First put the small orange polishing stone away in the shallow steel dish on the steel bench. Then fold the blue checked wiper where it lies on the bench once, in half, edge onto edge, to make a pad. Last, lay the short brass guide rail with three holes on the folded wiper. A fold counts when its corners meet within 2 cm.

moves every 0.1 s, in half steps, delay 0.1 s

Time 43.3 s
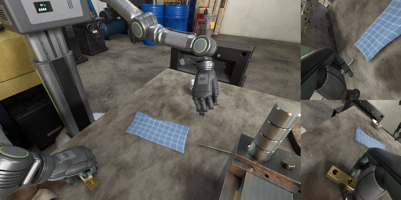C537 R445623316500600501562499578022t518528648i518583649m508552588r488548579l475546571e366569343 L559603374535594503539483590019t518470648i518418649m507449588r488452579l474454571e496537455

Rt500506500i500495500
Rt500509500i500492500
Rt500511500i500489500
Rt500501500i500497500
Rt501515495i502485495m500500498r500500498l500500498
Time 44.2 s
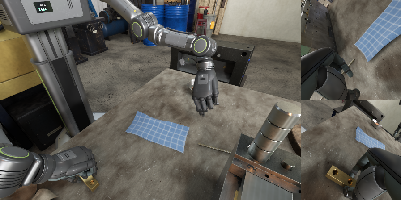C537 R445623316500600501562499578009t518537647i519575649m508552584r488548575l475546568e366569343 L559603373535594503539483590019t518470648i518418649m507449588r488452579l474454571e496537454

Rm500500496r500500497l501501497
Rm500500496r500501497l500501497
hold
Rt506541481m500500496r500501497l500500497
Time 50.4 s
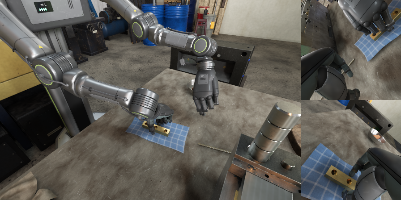C537 R508622367500600500548500588021t518528648i518583649m508552583r488548573l475547567e422553371 L559603374535594503539483590019t518470648i518418649m507449588r488452579l474454571e496537454

Rm500500503l500500502
Rm500500503r500501502
hold
Rm500500502r500501502l501499501
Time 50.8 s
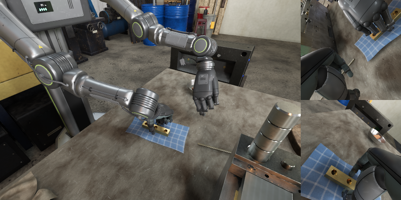C537 R508622367500600500548500588021t518529648i518583649m507552587r488547577l474547570e422553371 L559603374535594503539483590019t518470648i518418649m507449588r488452579l474454571e496537454

R496492502
R496484502
R492466502t500498500i500502500
R486446503
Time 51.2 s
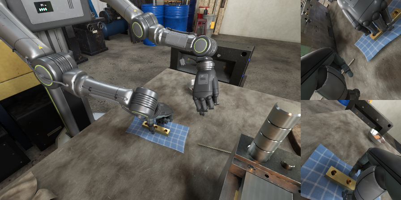C537 R508620367500600500548500588021t518529648i518583649m508552588r488548578l475547571e422554371 L559603374535594502539483590019t518470648i518418649m507449588r488452579l474454571e496537454

R472428503t500496500i500503500
R457418503
R445412504i500503500
R436410506t501498500
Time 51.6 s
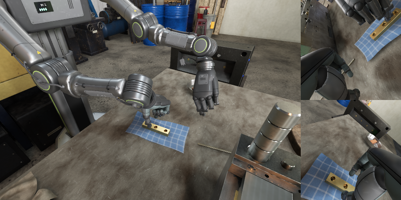C537 R502607367501600500548500588026t517525648i518586649m508552588r488548578l475547571e415560372 L559603374535594503539483590019t518470648i518418649m507449588r488452579l474454571e496537454

R439418505502498501500i500502500
R449436505t500498500
R466456504
R482478502
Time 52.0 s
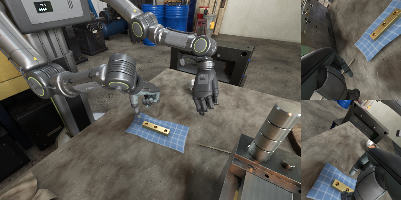C537 R493596368501600500548500588029t518523648i518588649m508552588r488548578l475547571e410565372 L559603374535594503539483590019t518470648i518418649m507449588r488452579l474454571e496536454

hold
hold
hold
hold
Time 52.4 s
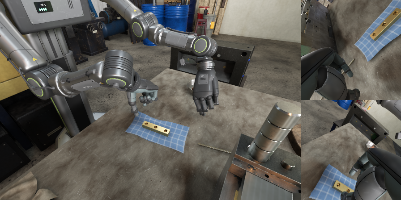C537 R493595367500600500547500588029t518523648i518588649m508552588r488548578l475547571e410564372 L559603374535594503539483590019t518470648i518418649m507449588r488452579l474454571e496536454

hold
hold
hold
hold
